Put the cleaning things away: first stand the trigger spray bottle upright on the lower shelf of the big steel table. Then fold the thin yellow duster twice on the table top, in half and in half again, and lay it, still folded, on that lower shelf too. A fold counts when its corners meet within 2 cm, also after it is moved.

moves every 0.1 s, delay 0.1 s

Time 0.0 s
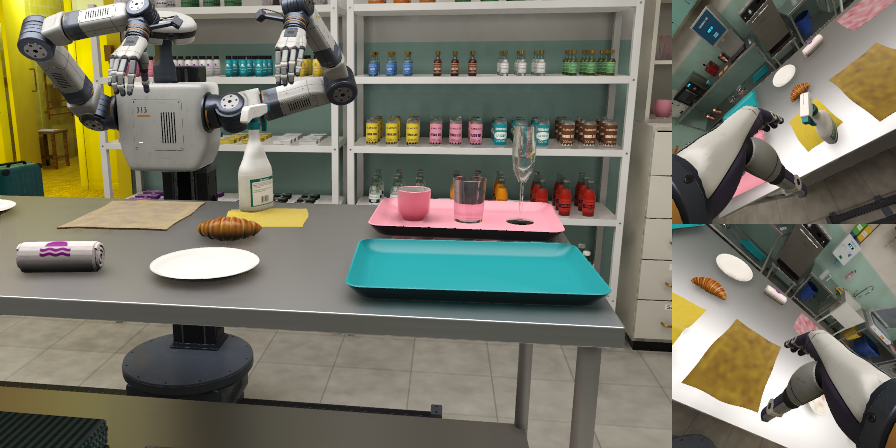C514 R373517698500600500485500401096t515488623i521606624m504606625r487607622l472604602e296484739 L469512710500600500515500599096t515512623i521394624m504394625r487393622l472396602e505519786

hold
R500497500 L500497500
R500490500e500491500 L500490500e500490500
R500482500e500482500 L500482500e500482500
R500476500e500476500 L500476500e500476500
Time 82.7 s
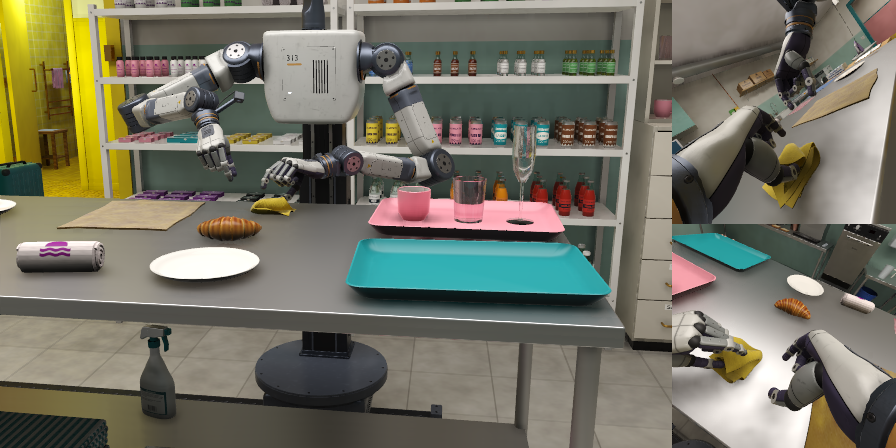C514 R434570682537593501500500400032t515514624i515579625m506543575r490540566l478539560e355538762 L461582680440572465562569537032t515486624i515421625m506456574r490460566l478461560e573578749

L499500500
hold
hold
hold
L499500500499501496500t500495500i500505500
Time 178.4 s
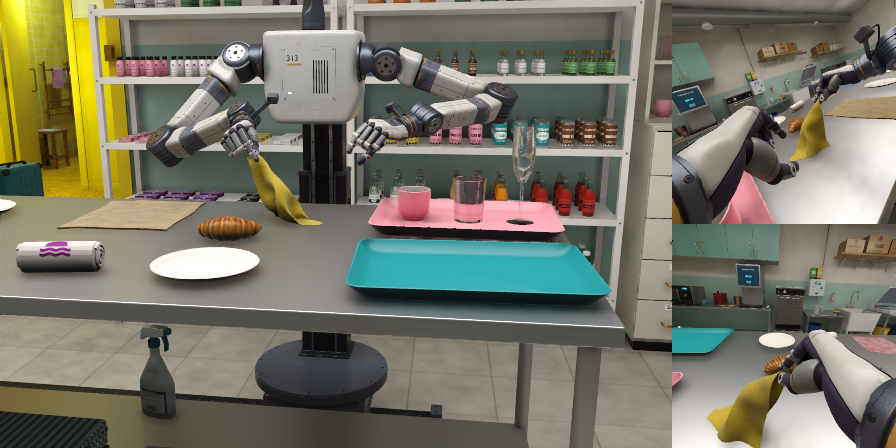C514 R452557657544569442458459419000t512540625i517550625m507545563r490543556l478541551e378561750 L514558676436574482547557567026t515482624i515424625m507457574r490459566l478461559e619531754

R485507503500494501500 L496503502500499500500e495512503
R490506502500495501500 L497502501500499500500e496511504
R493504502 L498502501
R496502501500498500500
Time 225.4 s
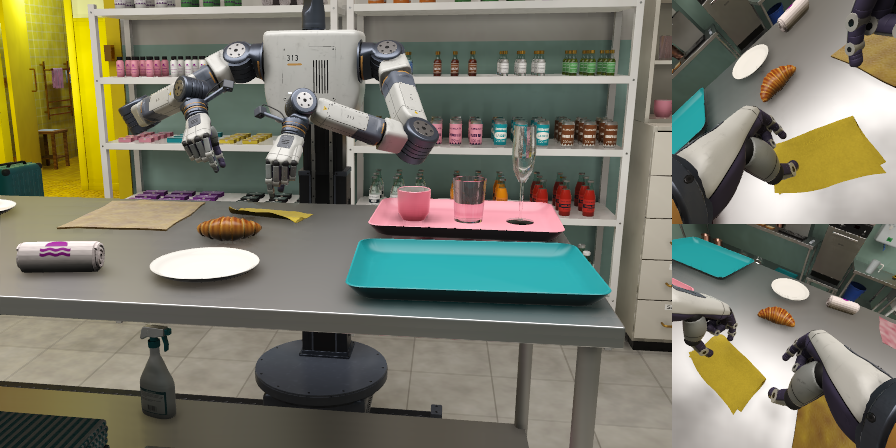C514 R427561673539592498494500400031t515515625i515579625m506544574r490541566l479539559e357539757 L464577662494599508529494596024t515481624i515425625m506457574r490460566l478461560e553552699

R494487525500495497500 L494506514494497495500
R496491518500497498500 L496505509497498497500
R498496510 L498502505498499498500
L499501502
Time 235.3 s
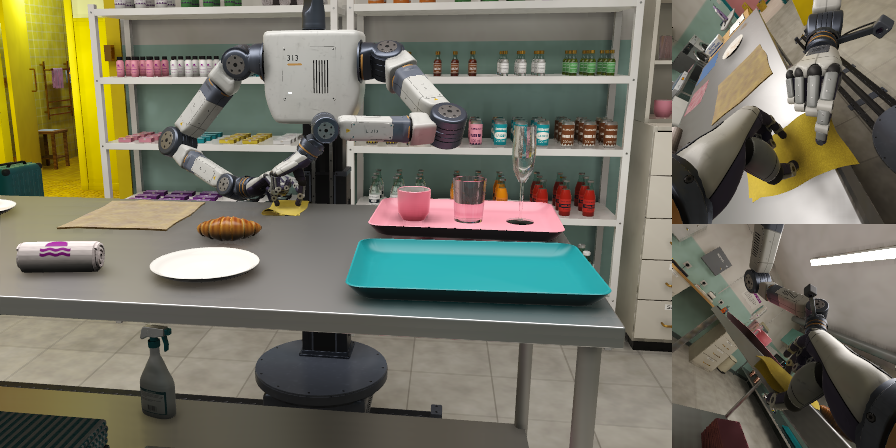C514 R470593710559550437552417482043t515507625i515587625m506544574r490541566l479539559e374565799 L469590692501600499600499493025t515481624i515425625m506457574r490460566l478461560e573542699

R500500499
Lt500500501
Rt500505500i500495500
R499498499500501499500
R498496499501502498500t500505500i500495500
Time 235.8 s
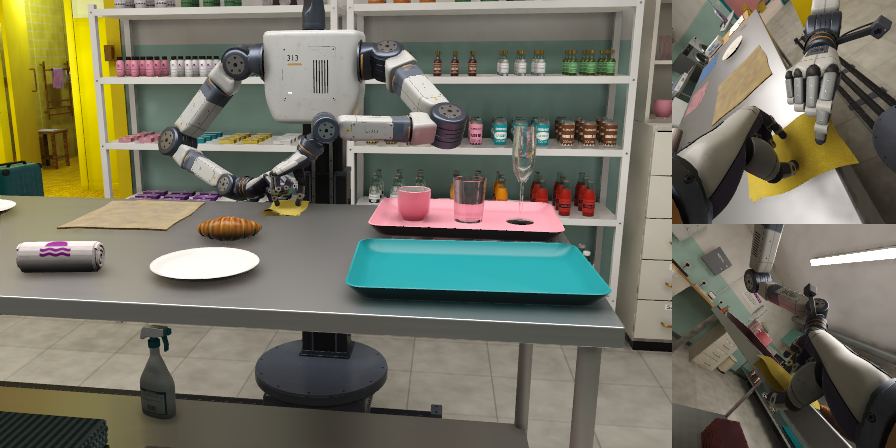C514 R470593709559550437552416482039t515509625i515584625m506544574r490541566l479539559e374565799 L469590692501600499600499492024t515480625i515425626m506457574r490460566l478461560e574542699

R498495499502502498500t500504500i500495500
R498496499502502498500i500495500
R498496500501502498500t500503500i500495500
R498496500501502498500t500503500i500495500
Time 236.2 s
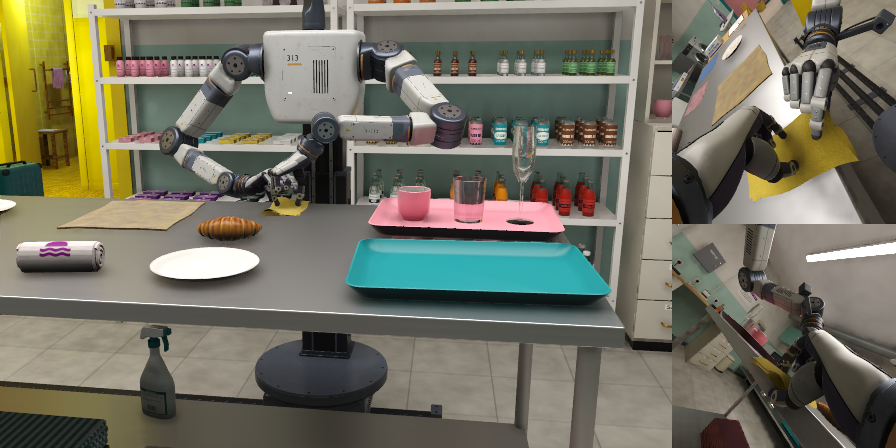C514 R469592709558550436549416478032t515514625i515578625m506544574r490541566l479539559e375565800 L469590692501600499600499492024t515480625i515425626m506457574r490460566l478461560e573542699

R497496499502501498500t500504500i500495500 Lt500501499
R497496499502501498500t500504500i500495500 Li500499500
R497496499502502498500t500504500i500495500
R498496500502502498500t500504500i500495500 L501506500
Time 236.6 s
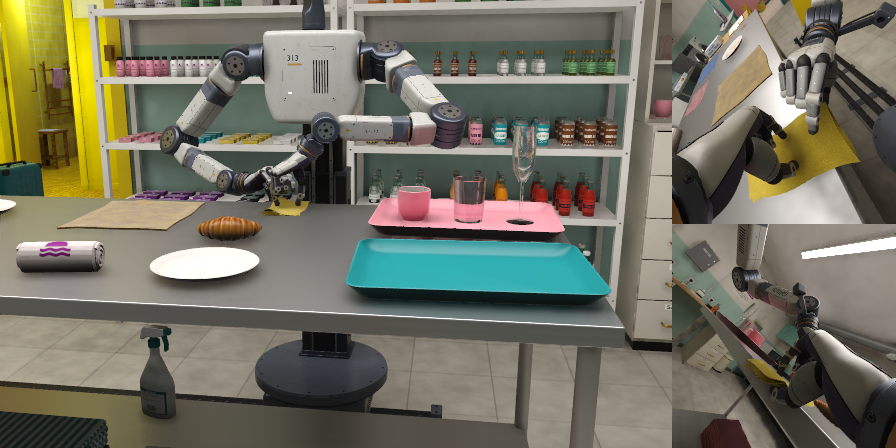C514 R468590709558550436546415476025t515518625i515572625m506544574r490541566l479539559e375565802 L469590692501600499600499492025t515481624i515426625m506457574r490460566l478461560e573542699

R498496500502501498500t500505500i500495500
R498496500502501498500t500505500i500495500
R498496500502502498500t500505500i500495500
R498496499501502498500t500505500i500495500
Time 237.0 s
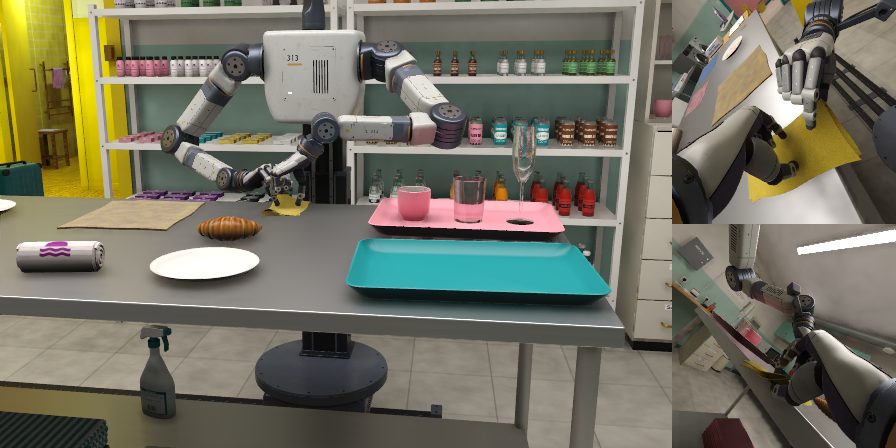C514 R467588709558550436543414472016t515523625i515566625m507544574r490541566l479539559e375564804 L469590692500600499600500492025t515481624i515426625m506457574r490460566l478461560e573542699

R498498499501502498500t500505500i500495500 Li500498500
R498499499502501498500t500505500i501494500 Lt499499501
R498501499502501498500t500505500i501494500
R498502499502502498500t500505500i501494500 Li500499500
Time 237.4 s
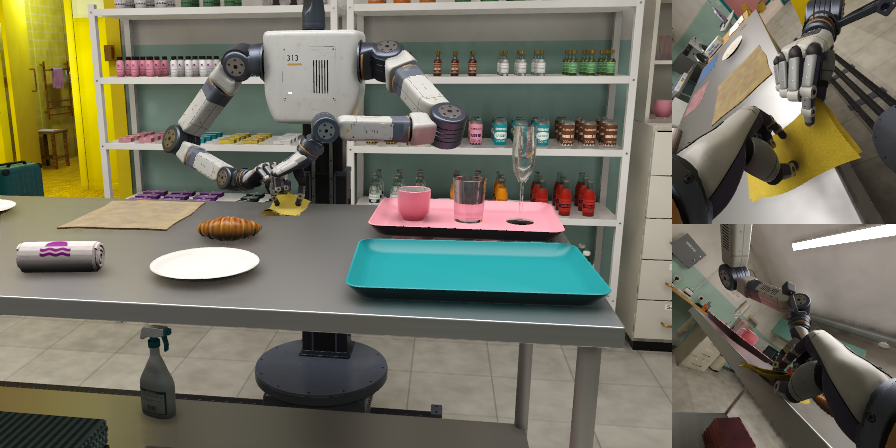C514 R466587709558550436540414469007t515529625i516560626m507544574r490541566l479539559e375564805 L469590692501600499600499492025t515481624i515425625m506457574r490460566l478461560e574542699

R498504499502502498500t500506500i500494500 Lt501495499i501506499m500500499r500500499l500500499
R498503499502502498500t500506500i501494500 Lt501493499i501508500m500500497r500500497l501500497
R498503499501501498500t500506500i501494499 Lt501495499i501506500
R499503500501501498500t500506500i501494499 Li500502500m500500497r500500497l501500497
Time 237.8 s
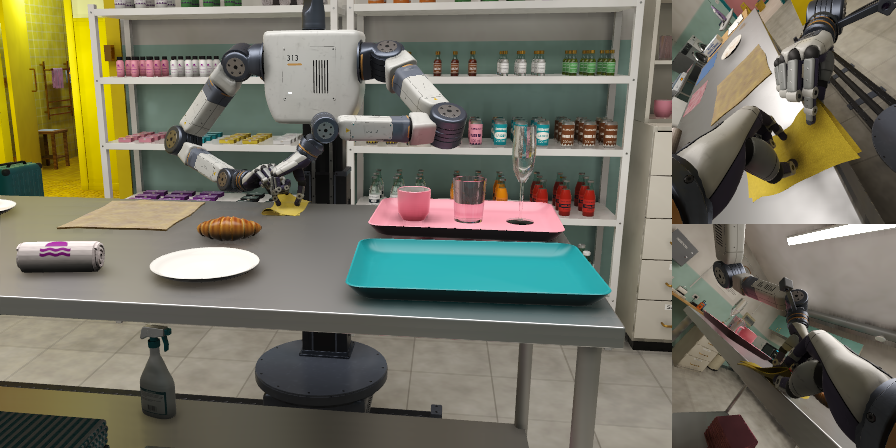C514 R466588709558550436537414466000t515536625i516553626m506544574r490541566l479539559e377565807 L469590692501600499600499492019t515477624i515429625m506457572r490460564l479461558e573542699

R499504500502501498500t500507499i501494498 Lt500498500m500500497r500499498
R499503500502502498500t500509499 Lt500499500
R499502499t500509497i501493498 Lm500500499r500499500
Rt501516495i502487496m500500497r500500498l500500498 Lt500500501i500500501m500500501r500500501l500500501
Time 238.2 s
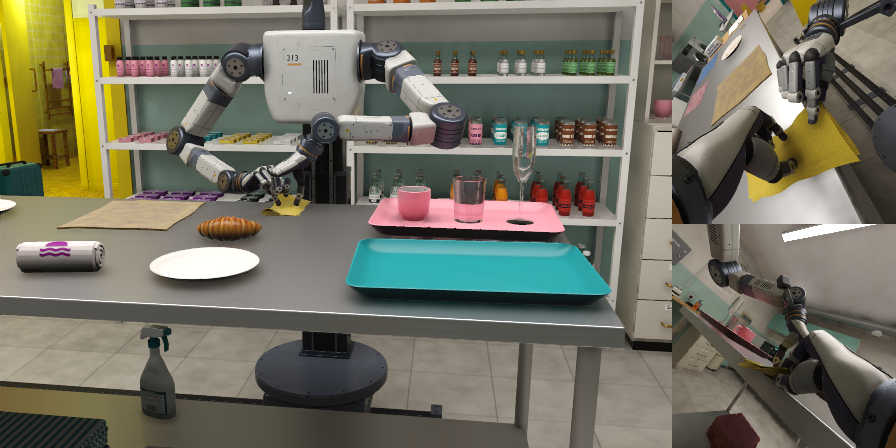C514 R465589709558550436534413463000t515536626i517552626m506544574r490541566l479539559e378565808 L469590692501600499600499492019t515477624i515429625m506457569r490459562l479461556e573542699

Rt502522492i503480492r500500497l501500497 Lm500500502
Rt502523491i504479491m500500497 Lm500500502r500500502l500500502
Ri503479491m500500497r500500497l501501497 Lt500499500i500501500m500500502
Rm500500497r500500497
Rm500500497l500500498
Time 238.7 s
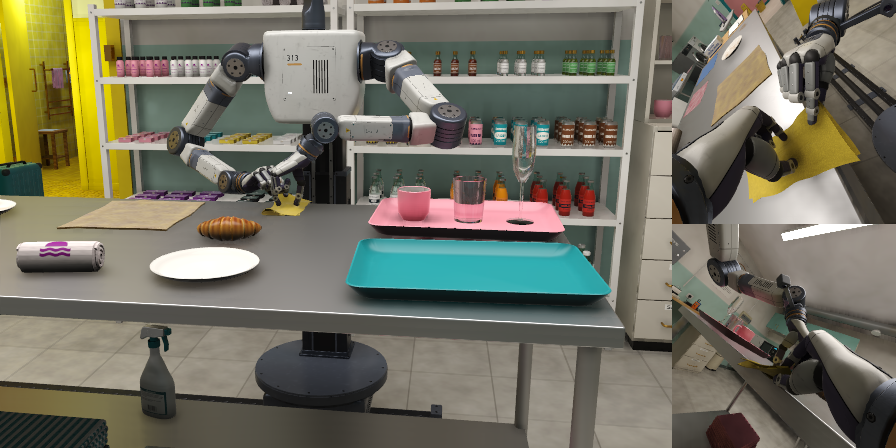C514 R465589709558550436534413463000t515537626i516553626m507544571r490540563l479539556e378566809 L469590692501600499600499492018t515477625i515430625m507457571r490459564l479461558e573542699

Rm500500497r500500497l500500498 Lm500500501r500500501
Rm500500497l500500498
Rm500500497r500501497l500501498 L502499499l500500501
Rm500500497l500501498 L504489498
L507480498498498503500
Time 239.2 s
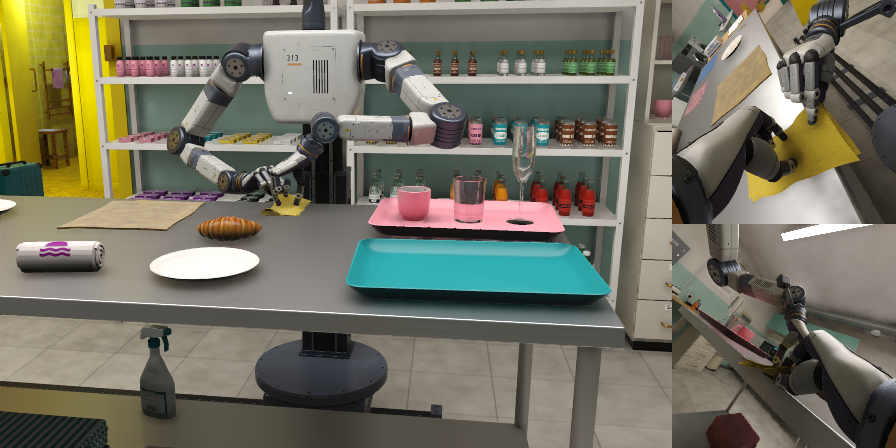C514 R465589709558550436534413463000t515537626i517552626m507544566r490541558l479540553e378566809 L469590692501600499600499492018t515476624i515430625m507457572r490459565l479461558e573542699

Rm500501498r499501499l500501499 L511476500496496508500t500505500i500496500m500500502r500500501l500500501
R500500501r499501499 L515482503495494511500
L516489503493493513500t500504500
Rr500501499 L516494504493492514500
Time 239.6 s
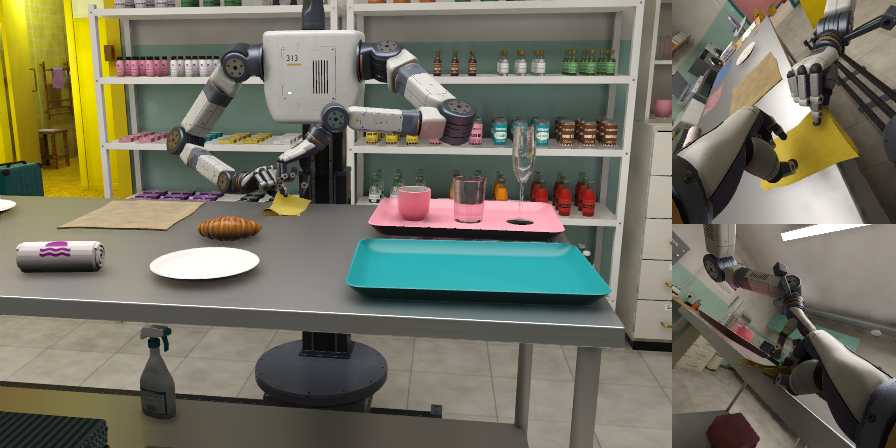C514 R465589709558550436534413463000t515537626i517552626m507545563r490542557l478541551e378566809 L473582692493600494600507497022t515480625i515427625m507457574r490459566l479461559e582540702

L516494504493492515500
Rr500501499 L515494505493492515500
L515494505492492515500
L515495505492492515500
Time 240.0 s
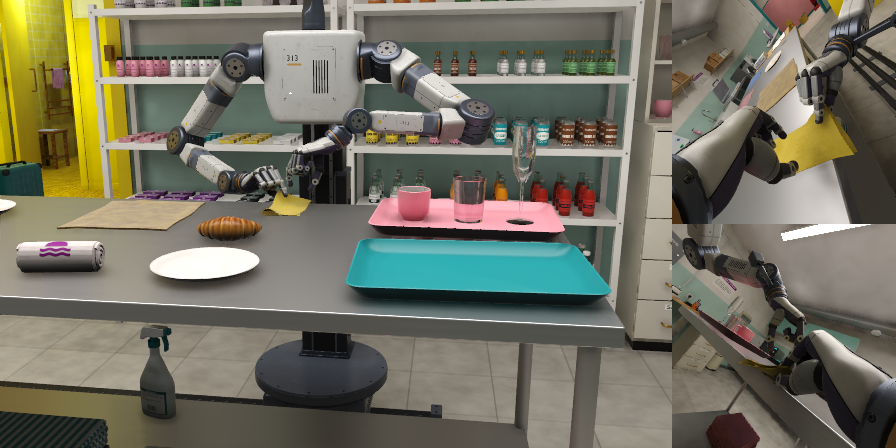C514 R465589709558550436534413463000t515537626i517552626m507545563r490543556l478541551e378565809 L479579693474595481596527506024t515481625i515426625m507457574r490459566l479461560e595541715

L515495505492492514500
L515495505493492514500
L515495505493492515500
L515497506493492515500
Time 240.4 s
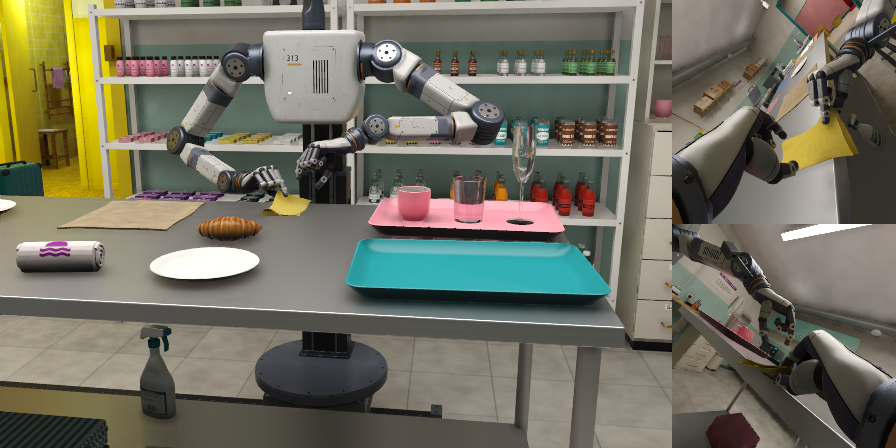C514 R465589709558550436534413463000t515537626i517552626m507545563r490543556l478541551e378565809 L484576695459585467587547513024t515481625i515426625m507457574r490459566l479461560e605543732

L516500508493493515500
L517510512495498516500
L517522518499504516500
L516530522502508515500
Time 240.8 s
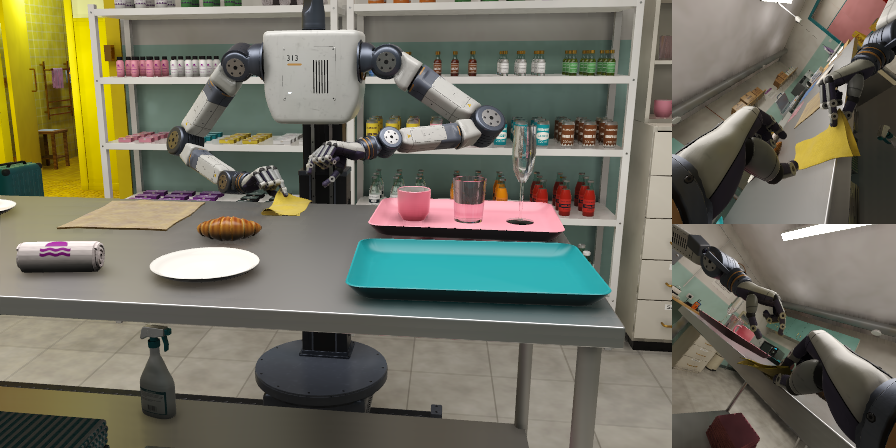C514 R465589709558550436534413463000t515537626i517552626m507545563r490543556l478541551e378565808 L490575698445570456574566513024t515481625i515426625m507457574r490459566l479461560e610548754

L514533524503510514500
L502535519501507512500
L486535511498501511500
L472527505497498508500
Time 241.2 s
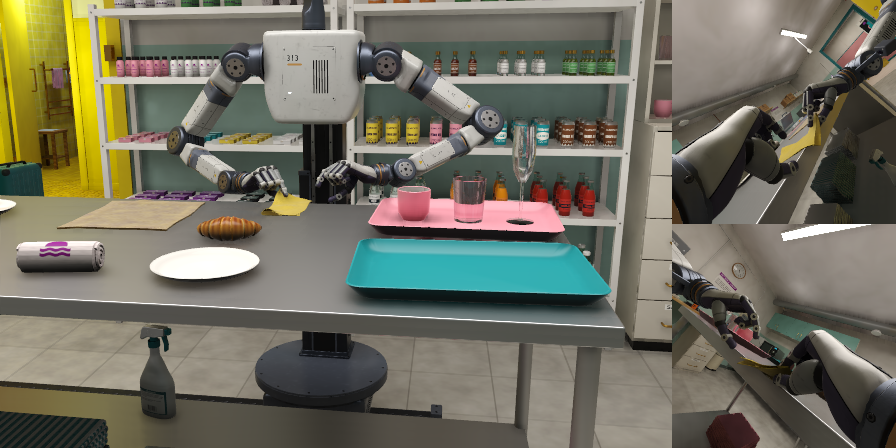C514 R465589709558550436534413463000t515537626i517552626m507545563r490543556l478541551e378565809 L494588708427558464560580507024t515481625i515426625m507457574r490459566l479461560e610550762

L468514501497497504500
L470504499
L477500499
L487499499500500500500
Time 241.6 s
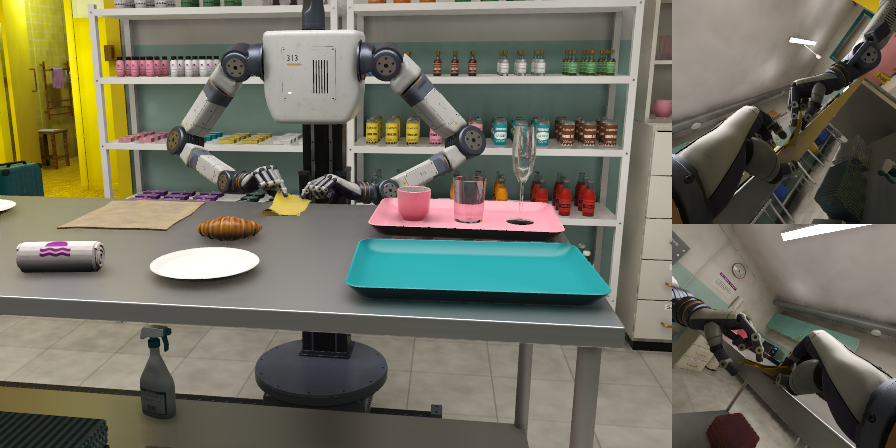C514 R465589709558550436534413463000t515537626i517552626m507545563r490543556l478541551e378565809 L482595708424551459553584505024t515481625i515426625m507457574r490459566l479461560e598564766

L495499499
L499500500
hold
hold
L500498501501499501500t501493500i500505500
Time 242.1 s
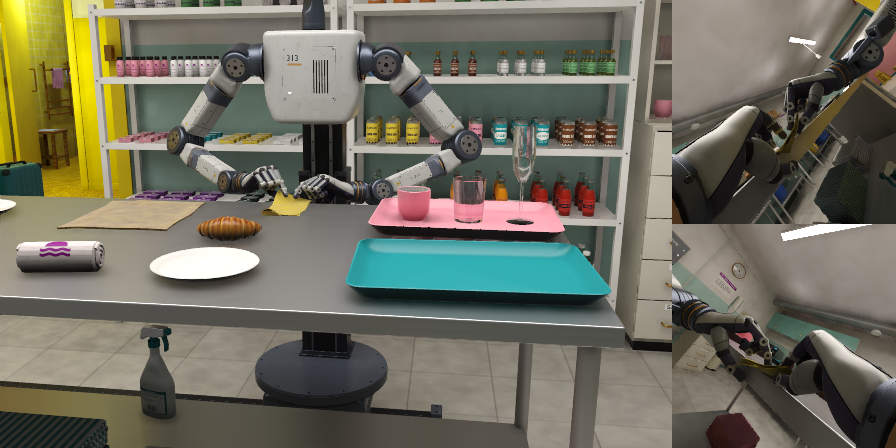C514 R465589709558550436534413463000t515537626i517552626m507545563r490543556l478541551e378566809 L478595708424551459553584505024t515481625i515426625m507457574r490459566l479461560e596566765

L499496501502498502500
L498495501503498502500t500494500i500505500
L498494500503498502500t500495500i500505500
L499494500503498502500t500496500i500505500
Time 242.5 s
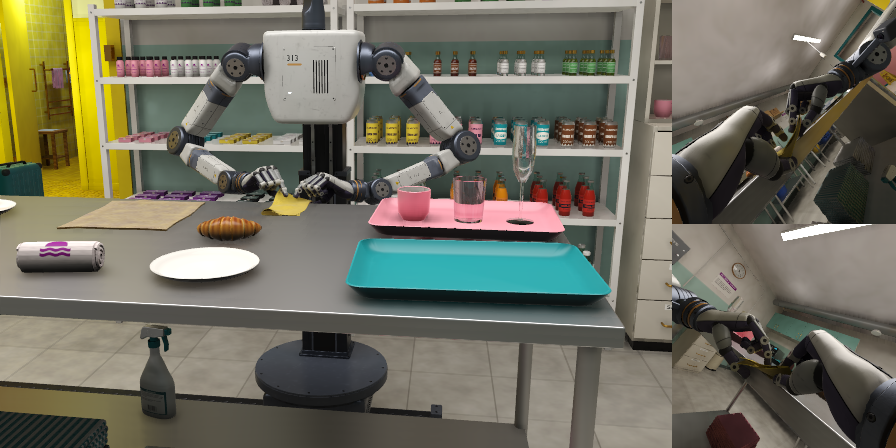C514 R465589709558550436534413463000t515537626i517552626m507545563r490543556l478541551e378566809 L478593708424550459551585509015t515474625i515431625m507457574r490459566l479461560e595566767

L500495500503498501500t500496500i500505500
L500495500503498501500t500496500i500505500
L501494500503498502500t499496500i500505500
L501494499t499495500i500505500
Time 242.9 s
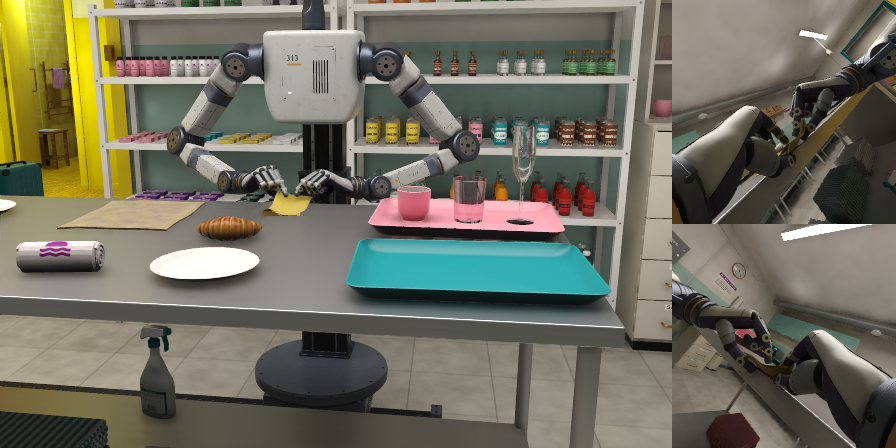C514 R465589709558550436534413463000t515537626i517552626m507545563r490543556l478541551e378565809 L478591708424550459549586514007t515469625i515437626m507457574r490459566l479461560e595566769

L502495499503498501500t500495500i501505500
L501495499503498501500t500495500i501505500
L501495499503498502500t500495500i500506500
L501498498502498502500t500495500i500505500
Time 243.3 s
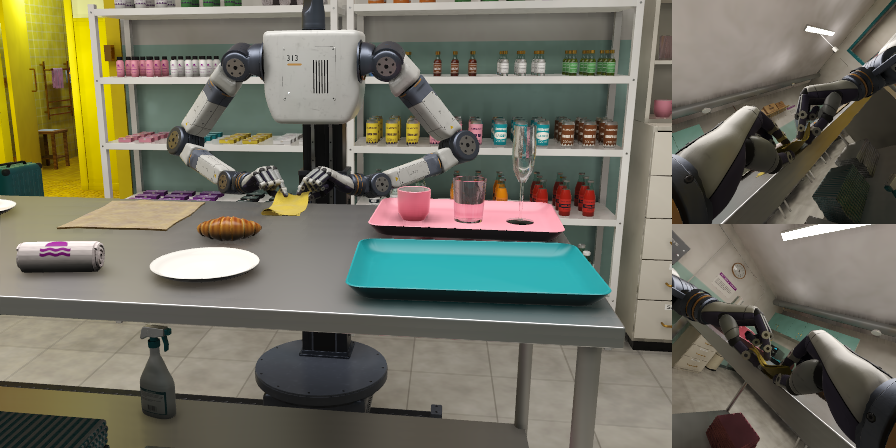C514 R465589709558550436534413463000t515537626i517552626m507545563r490543556l478541551e378565809 L478589708424550459547586518000t515463625i516443626m507457574r490459566l479461560e595566771

L502501499503498501500t500495500i501506500
L502503499503498501500t500493499i501507498
L501502499503499501500t500492499i501508498
L500502499502499501500t500493497i501506498
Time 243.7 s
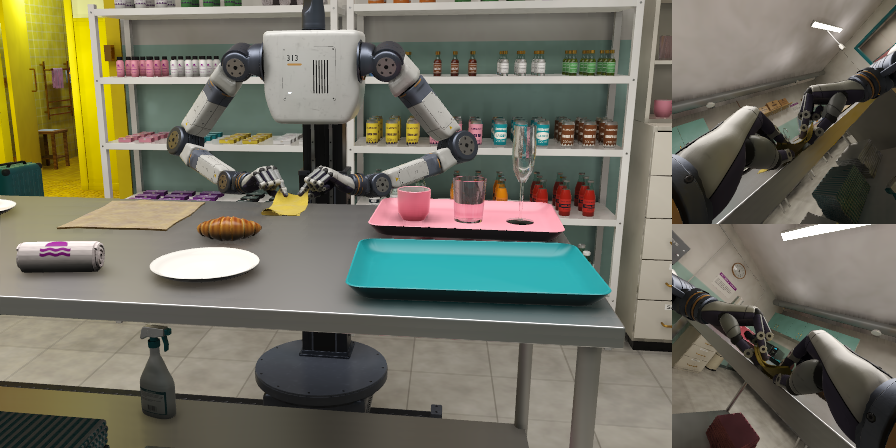C514 R465589709558550436534413463000t515537626i517552626m507545563r490543556l478541551e378565809 L479589707424550459544587523000t515463626i516447626m507457574r490459566l479461560e594567773

Lt501485495i502512496m500500498r500500498l500500498
Lt502480492i504520492m500500497r500500497
Lt502478491i504521491m500500497l501500497
Lm500500497r500500497
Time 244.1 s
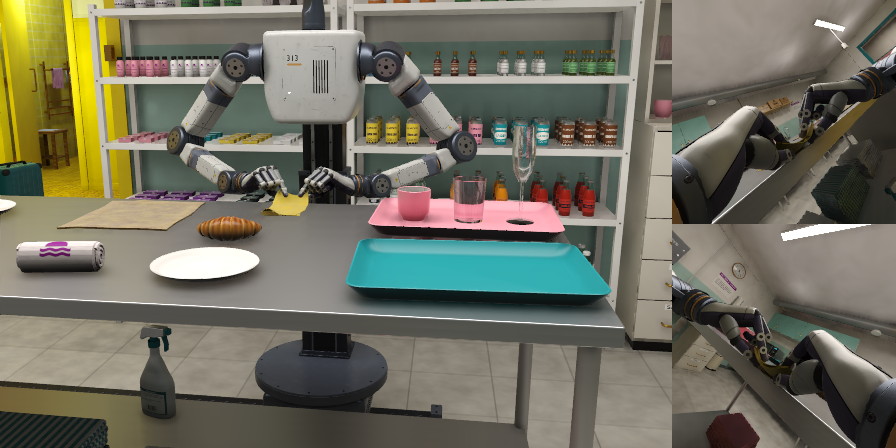C514 R465589709558550436534413463000t515537626i517552626m507545563r490543556l478541551e378565809 L479589707424550459544587525000t515462626i516447626m507457571r490459563l479461557e594567773

R500499499501500500500 L500499500t502477492m500500497r500500497l501499498
R500496498504500501500 L500496498502500497500m500500497l501500498
R500492496507499503500 L499492496505501494500m500500497r500500497l500500498
R499488494510499505500 L498487494507501491500m500500497l500500498
R499485493513499506500 L498484493509501489500m500500497r499499497l500500498
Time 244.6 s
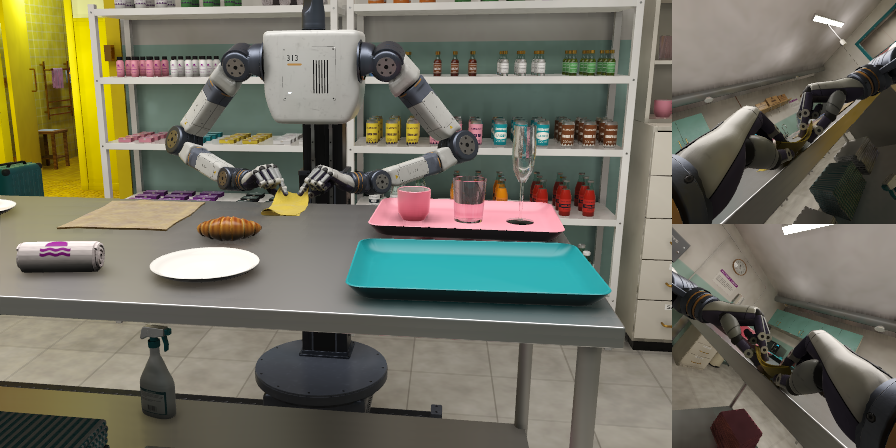C514 R465588708557554439536416459000t515536626i517552626m507545563r490543556l478541551e377565807 L479588706426554461547584527000t515462626i516447626m507457568r491459560l479460555e595566771

R499483492516500506500 L498483493512501488500m500500497l500499498
R499484492517500505500 L498483492514500489500m500499498l500499498
R499486491518501503500 L497485491515499490500m500499498r500499498
R499488491518502502500 L497489491515498490500l500499499
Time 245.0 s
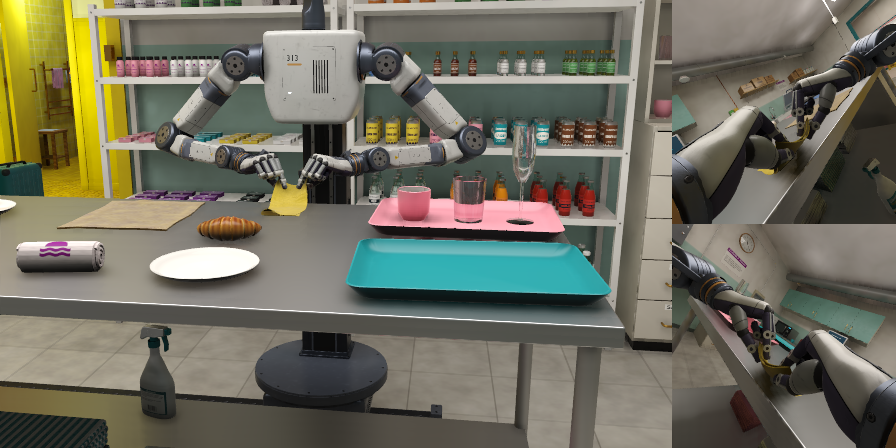C514 R465582706552571452543430443000t515536626i517552626m507545563r490543556l478542551e370562799 L479582704435570472559570540000t515462626i516447626m507456564r490459557l479459552e599563761

R498489491518503502500 L498490490516497491500m500499499r500499499
R498490491518503502500 L498490491516497491500r500499499
R498491490518503502500 L497490491516497491500
R498491490519503501500 L497490490516497491500
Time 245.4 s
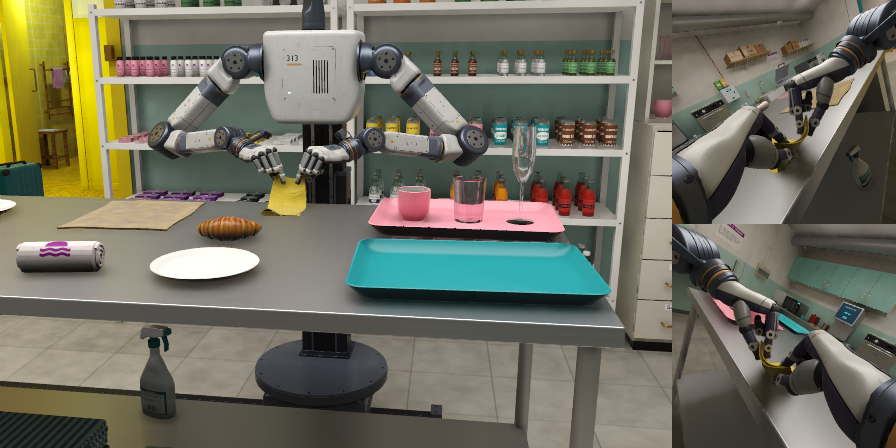C514 R464578703548582470543448426000t515536626i517552626m507545563r490543556l478541551e368561789 L478578701445583488565552556000t515462626i516447626m507455563r490458556l478458551e597562749

R498491489519503501500 L498491489516496492500
R498492489518504501500 L498492489516495492500
R498494489517506501500 L498494489516494493500
R498496489516508500500 L498496489515492494500
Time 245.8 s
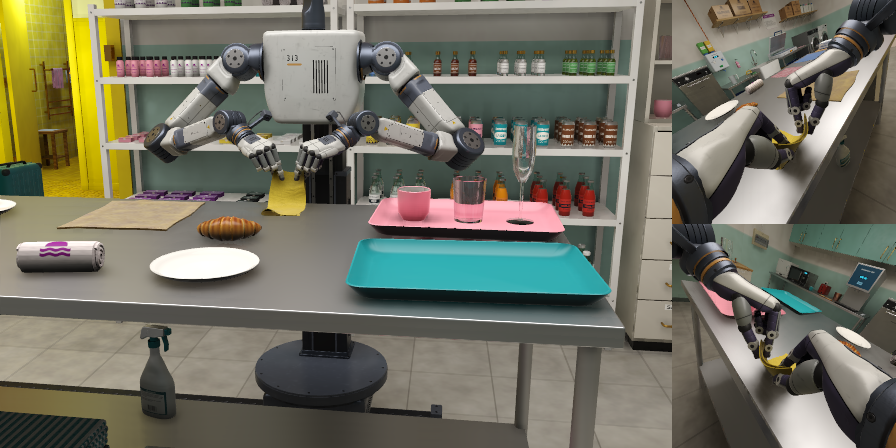C514 R463575699545589491540471413000t515536626i517552626m507545563r490543556l478541551e369562775 L477574697454589505566530569000t515462626i516447626m507455563r490457556l478458551e591563737

R498498489516510500500 L498498489515490494500
R497499488516511500500 L498499488515490494500e482502481
R497499488515511499500 L497499487514490495500e482500481
R497499487515510499500 L497499487514489495500
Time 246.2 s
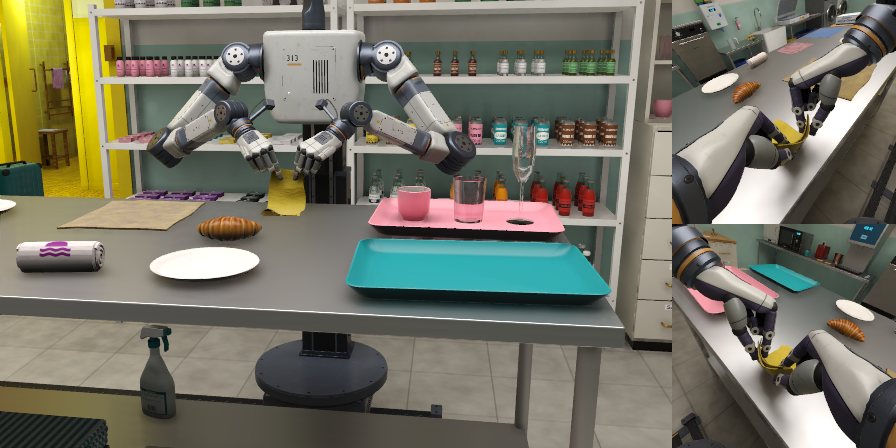C514 R463573695545589506527492404000t515536626i517552626m507545563r490543556l478542551e374564765 L477573693459589520558508581000t515462626i516447626m507455563r490457556l478458551e584564729

R497499488515510499500 L498499488514489495500
R497500488515510499500 L498499488514490494500
R497501487515510499500 L498501487514490494500
R497502486515510499500 L497503486514490495500
